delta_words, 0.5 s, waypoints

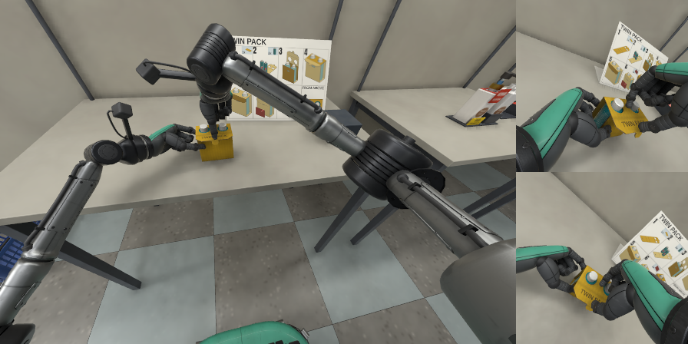R -108 261 411, -1 100 2, -24 -2 97, 19, tips 15 23 124, 15 69 125, 6 43 74, -9 40 66, -21 40 59. L -153 313 417, 88 42 20, 22 0 -98, 19, tips 16 -29 123, 16 -83 126, 6 -45 63, -10 -43 56, -22 -42 51. Base. Head -12 32. Camera 375, 3 72 70, 100 -5 0

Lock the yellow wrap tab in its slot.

R right 1 down 9 near 4 tipaway 16 tipleft 4 open 3t500500500i499506501m500500500r500500500l500500500 L right 1 down 1 near 2 tipaway 0 close 15t501474490i503530494m500500500r500500500l501500500 B500500500
